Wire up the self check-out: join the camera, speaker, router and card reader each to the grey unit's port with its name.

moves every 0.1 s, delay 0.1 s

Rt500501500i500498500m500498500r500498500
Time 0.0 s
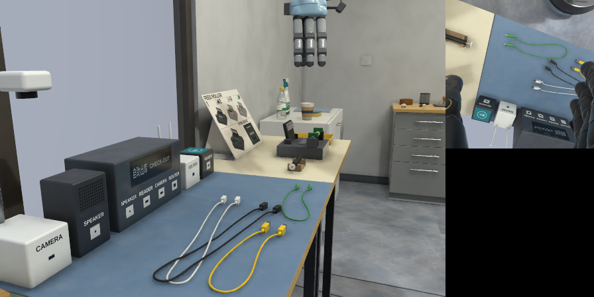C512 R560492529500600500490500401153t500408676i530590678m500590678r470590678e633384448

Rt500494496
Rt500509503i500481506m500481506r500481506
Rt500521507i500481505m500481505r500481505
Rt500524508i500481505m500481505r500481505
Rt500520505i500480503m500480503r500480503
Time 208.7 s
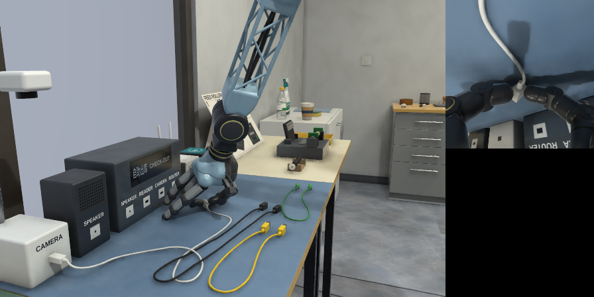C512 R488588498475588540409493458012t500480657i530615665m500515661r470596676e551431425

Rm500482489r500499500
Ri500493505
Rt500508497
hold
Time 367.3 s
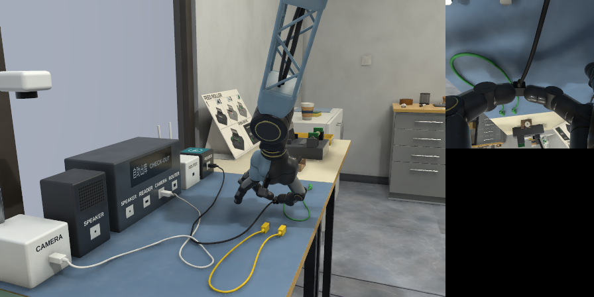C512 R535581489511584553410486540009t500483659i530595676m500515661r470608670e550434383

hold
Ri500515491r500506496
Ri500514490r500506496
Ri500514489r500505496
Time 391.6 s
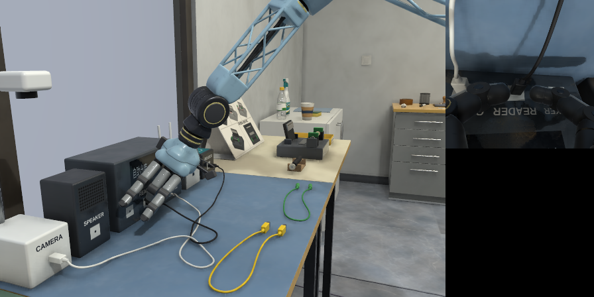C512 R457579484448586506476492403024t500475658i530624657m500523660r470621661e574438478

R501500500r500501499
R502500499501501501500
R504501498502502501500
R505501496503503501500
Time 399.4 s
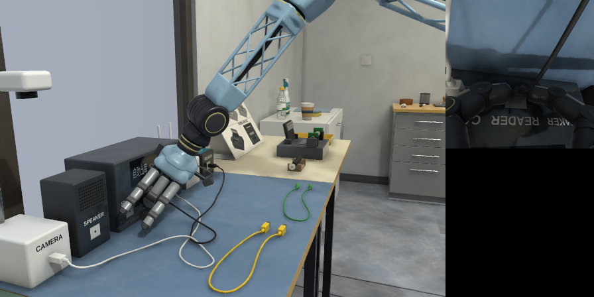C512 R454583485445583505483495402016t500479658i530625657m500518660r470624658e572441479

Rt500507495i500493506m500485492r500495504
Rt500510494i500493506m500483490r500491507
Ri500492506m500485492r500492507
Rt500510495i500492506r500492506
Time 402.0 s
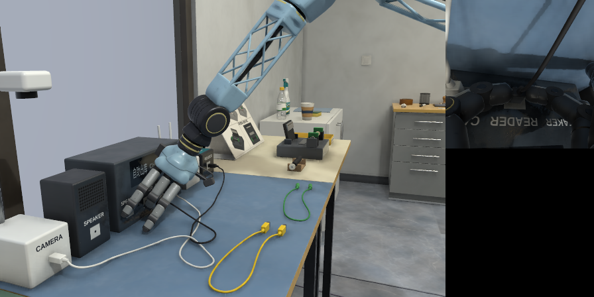C512 R454583485445583505484495401014t500479658i530601673m500515660r470601673e572441479

Ri500512492r500512492
Ri500512492r500512492
Ri500511492r500511492
Ri500508494r500508493
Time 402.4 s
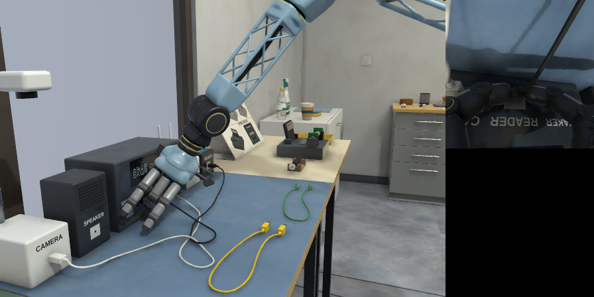C512 R454583485445584505484495401014t500479658i530615664m500515660r470616663e572441479

Ri500506495r500507494
hold
hold
hold
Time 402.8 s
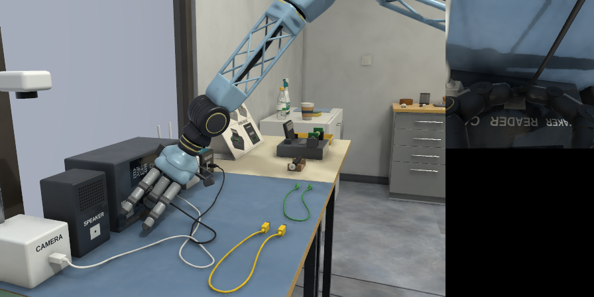C512 R454583485445584505484495401014t500479658i530623658m500515660r470625656e572441479

R500500499
R499500500
hold
R498500500
R497499500
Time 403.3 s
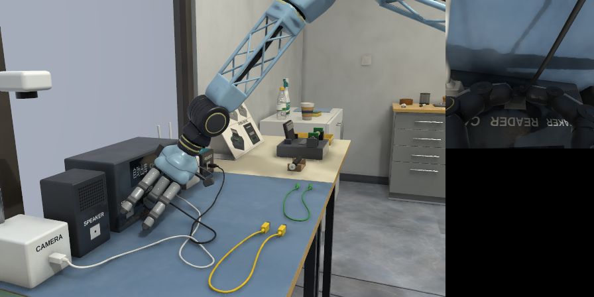C512 R454583485445584505484495401014t500479658i530623658m500516660r470625656e572442479

R496499500
R496499501
R496500501
Ri500501499r500501499
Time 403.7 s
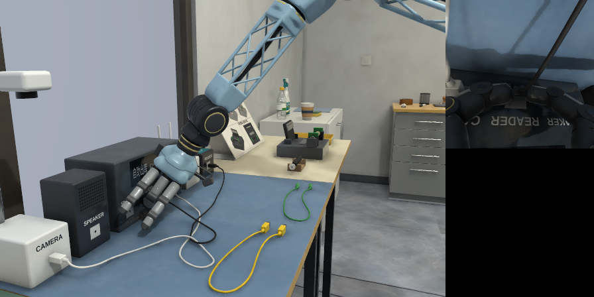C512 R454583485445584505483495402013t500480657i530623658m500516660r470625656e572442479

R496500500
hold
hold
R497500499t500502499m500497499
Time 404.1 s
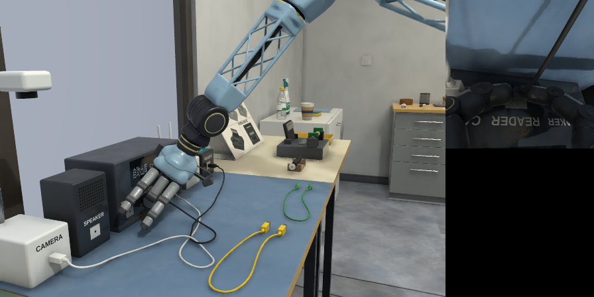C512 R454583485445583505483495402013t500480657i530624657m500516660r470626655e571442478

R499500498t500499500m500499500
Rm500501500
Rt500499500
Rt500499500m500501500
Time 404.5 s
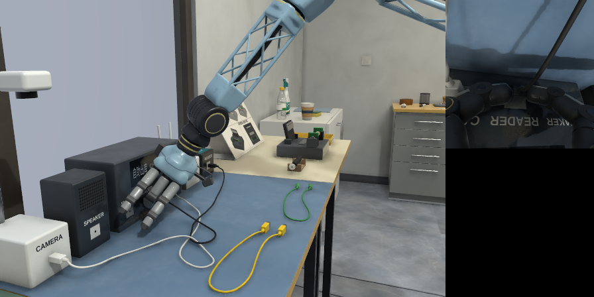C512 R454583485445583505483495402016t500479657i530624657m500517660r470626655e571441478

Rt500498500m500502500
Rt500494500m500506500
Rt500491501m500508500r500499501
Rt500491502i500501500m500506500
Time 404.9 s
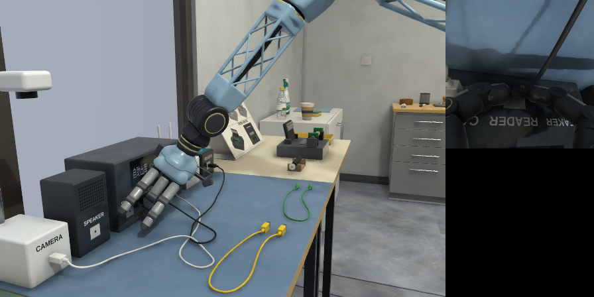C512 R454583485445583505483495402023t500476657i530624657m500522660r470626656e571441478

Rt500492502
R501499501t500493502
R503498500
R507497499
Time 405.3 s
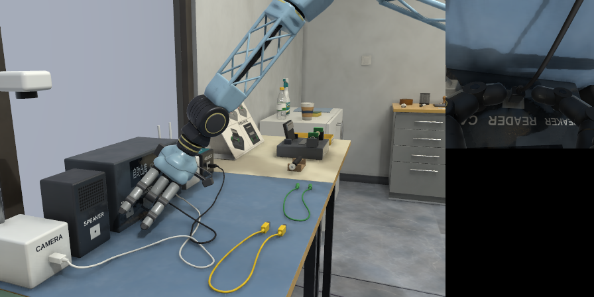C512 R454582484445583505484495401032t500470658i530625657m500525660r470625656e571440477

R510497498
R511496497
R511495496t500499500
R510492497t500501500
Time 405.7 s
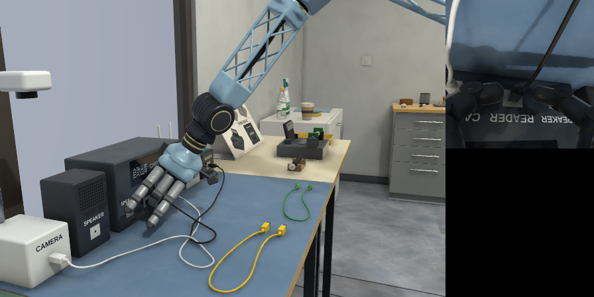C512 R457581484445583505484495401035t500468659i530625657m500525660r470625656e572437475

R509491496t500504499
R507490496t500505500
R507490496
R506491497
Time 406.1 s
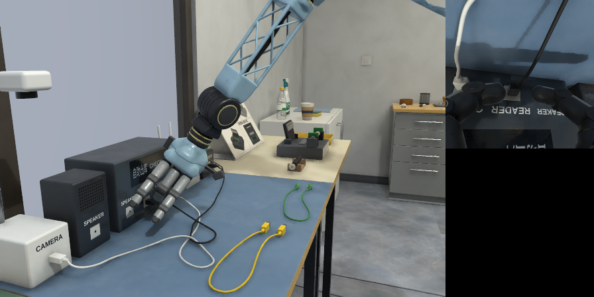C512 R461577482445583505484495401031t500471658i530625657m500525660r470625656e574431472

R503493499t500501500
R502497499
hold
hold
